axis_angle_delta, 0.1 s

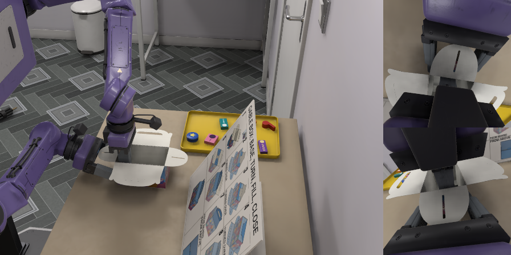R 408 -29 36, 94 0 -34, 0 -100 0, 77. L 421 -36 48, 0 0 -100, 0 100 0, 0. Base. Camera 706 -917 837, -10 80 -59, 99 12 0

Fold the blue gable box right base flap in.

right position: 0.0 0.0 0.0; rotation: -0.38 0.89 0.26 0.2; gripper: 7.5
left position: 0.3 0.0 -0.5; rotation: 0.12 0.99 -0.09 0.2
base: 0.0 0.0 0.0
